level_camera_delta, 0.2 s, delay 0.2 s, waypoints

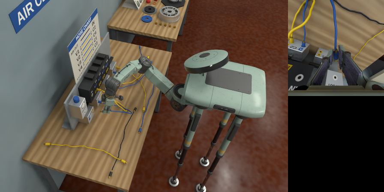R -184 1351 1011, -21 98 -3, 15 0 -99, 14. Base. Camera 1528, 3 76 64, 100 -4 0

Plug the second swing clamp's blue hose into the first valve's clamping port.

R510450590500529500486 B500499500
